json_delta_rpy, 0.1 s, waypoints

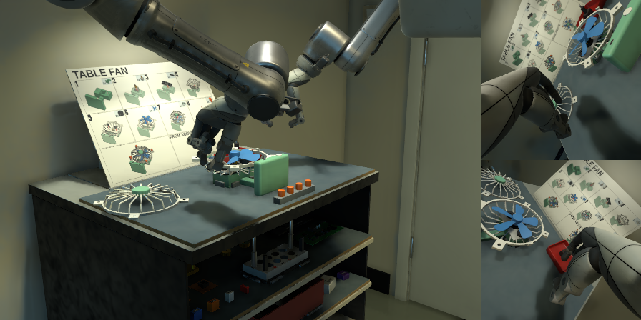R 647 -195 113, 0 1 -100, 79 61 1, 22, tips 15 24 122, 17 78 123, 7 47 80, -11 44 71. L 516 131 96, 15 35 -92, -97 22 -8, 11, tips 16 -31 122, 18 -70 123, 7 -47 80, -11 -43 71. Camera -245 675 346, 75 -62 -25, -64 -77 -2

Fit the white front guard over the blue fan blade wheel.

{"right": {"position": {"x": 0.2, "y": -0.6, "z": -0.3}, "rotation": {"roll": 0.0, "pitch": -0.1, "yaw": -0.6}, "thumb": {"thumb_x": 0.2, "thumb_y": -0.1, "thumb_z": 0.0}, "index": {"index_x": 0.0, "index_y": 0.1, "index_z": 0.0}, "middle": {"middle_x": 0.0, "middle_y": 0.1, "middle_z": -0.4}, "ring": {"ring_x": 0.0, "ring_y": 0.0, "ring_z": 0.1}}, "left": {"position": {"x": 80.4, "y": 53.0, "z": 0.3}, "rotation": {"roll": -14.8, "pitch": 5.5, "yaw": 12.7}, "thumb": {"thumb_x": -0.4, "thumb_y": 0.2, "thumb_z": 0.0}, "index": {"index_x": 0.0, "index_y": 0.1, "index_z": -0.1}, "middle": {"middle_x": 0.0, "middle_y": -0.1, "middle_z": 0.2}, "ring": {"ring_x": 0.0, "ring_y": 0.0, "ring_z": -0.8}}}
